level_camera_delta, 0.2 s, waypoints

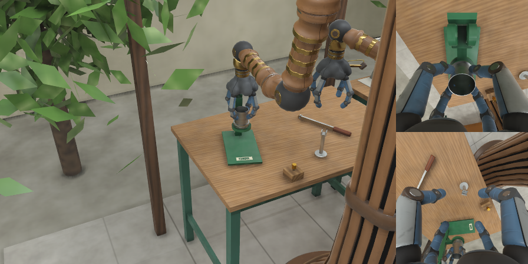R 503 796 1474, 0 100 0, -78 0 -63, 109, tips 0 -65 179, 65 0 179, 0 64 179, -64 0 179. L 154 887 1538, 0 100 0, 67 0 75, 54, tips 0 36 179, 37 0 178, 0 -37 179, -37 0 178. Base. Camera 1854, -2 54 84, 100 4 0

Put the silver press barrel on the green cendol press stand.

R500500500500500500501t500500500i500500500m500500500r499500500 L500501500500500500485t500492497i490499496m500513495r511500495 B500500500
